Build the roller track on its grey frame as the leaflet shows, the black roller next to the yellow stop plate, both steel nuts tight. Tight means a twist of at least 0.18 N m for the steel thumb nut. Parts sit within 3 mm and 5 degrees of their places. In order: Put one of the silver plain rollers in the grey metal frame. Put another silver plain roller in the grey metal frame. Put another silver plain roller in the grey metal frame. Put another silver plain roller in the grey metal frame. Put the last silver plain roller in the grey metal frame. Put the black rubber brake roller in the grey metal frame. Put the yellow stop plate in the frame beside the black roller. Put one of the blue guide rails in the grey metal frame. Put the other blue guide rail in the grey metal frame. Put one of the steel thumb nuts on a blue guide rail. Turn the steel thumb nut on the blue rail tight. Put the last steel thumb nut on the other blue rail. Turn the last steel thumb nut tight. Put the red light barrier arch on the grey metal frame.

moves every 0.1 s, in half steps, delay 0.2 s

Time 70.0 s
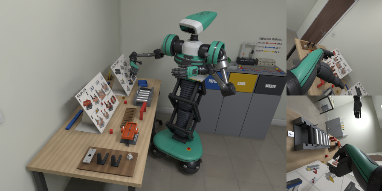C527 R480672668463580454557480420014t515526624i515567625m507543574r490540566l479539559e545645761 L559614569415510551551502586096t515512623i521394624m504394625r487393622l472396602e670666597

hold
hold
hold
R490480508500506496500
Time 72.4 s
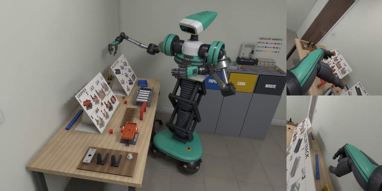C527 R428640725493591459423469444014t515526624i515567625m507543574r490540566l479539559e527633759 L559614569415510551551502586096t515512623i521394624m504394625r487393622l472396602e670666598

R474608555492540470500
R478610549493540473500
R481608544495538474500
R485600537495534476500
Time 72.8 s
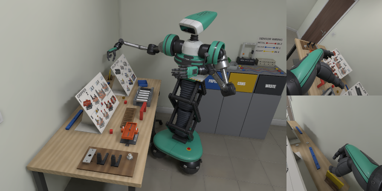C527 R423661736501588453406485469014t515526624i515567625m507543574r490540566l479539559e527634759 L559614569415510551551502586096t515512623i521394624m504394625r487393622l472396602e670666597

R487588530498528480500
R490566520498522487500
R493544512498516492500e495500497
R496524507500510496500
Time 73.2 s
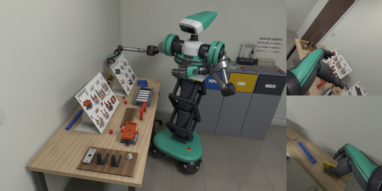C527 R420678742504586450401498489014t515526624i515567625m507543574r490540566l479539559e525637756 L559614569415510551551502586096t515512623i521394624m504394625r487393622l472396602e670666597

hold
R502502501
hold
R500500500
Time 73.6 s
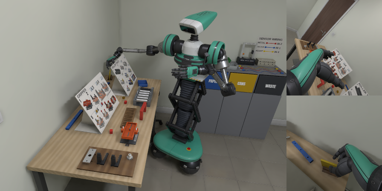C527 R419681743503586450400500494014t515526624i515567625m507543574r490540566l479539559e525636756 L559614569415510551551502586096t515512623i521394624m504394625r487393622l472396602e670666597

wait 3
R498506499
R495514497
R490522497
R490526497500502500500
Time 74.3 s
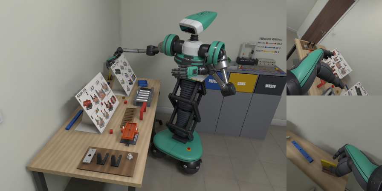C527 R419682743503586450400500494014t515526624i515567625m507543574r490540566l479539559e524636756 L559614569415510551551502586096t515512623i521394624m504394625r487393622l472396602e670666597

R495528497
R498528499
R498522499
R500516500
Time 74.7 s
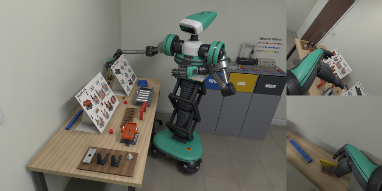C527 R418688743503586450400500494014t515526624i515567625m507543574r490540566l479539559e522638754 L559614569415510551551502586096t515512623i521394624m504394625r487393622l472396602e670666597

R500508500
hold
R500500500
Rt500502500i500499500
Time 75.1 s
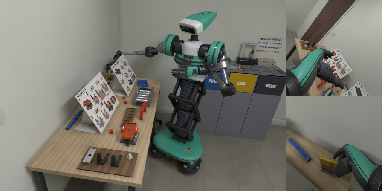C527 R417691743503586450400500495014t515526624i515567625m507543574r490540566l479539559e522639753 L559614569415510551551502586096t515512623i521394624m504394625r487393622l472396602e670666597

Rt500504500i500496500
hold
Rt500504500i500496500
Rt500503500i500496500
Rt500503500i500496500
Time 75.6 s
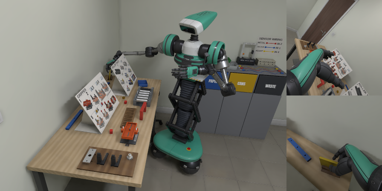C527 R417691743503586450400500495008t515530624i515564625m507543574r490540566l479539559e522639753 L559614569415510551551502586096t515512623i521394624m504394625r487393622l472396602e670666597

Rt500503500i500496500
Rt500503500i500496500
Rt500503500i500496500
Rt500504500i501496500
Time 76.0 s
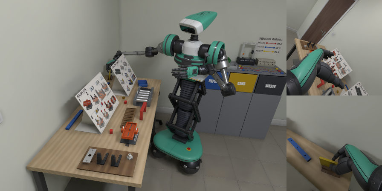C527 R417691743503586450400500495002t515534624i516559625m507543574r490540566l479539559e522639753 L559614569415510551551502586096t515512623i521394624m504394625r487393622l472396602e670666597

Ri501495500
Rt500501500i500498500
Rt501505498i501494498m500500499r500500499
Rt501512496i502488495m500500497r500500497l500500498
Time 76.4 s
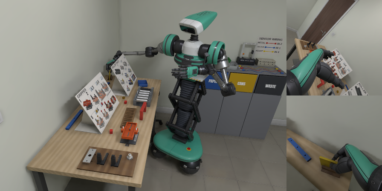C527 R417690743503586450400500495000t515535625i516556626m507543574r490540566l479539559e522639753 L559614569415510551551502586096t515512623i521394624m504394625r487393622l472396602e670666597

Rt502517494i503484493l501500497
Rm500500497r500500497
Rt502517494m500500497r500500497l501501497
Rm500500497
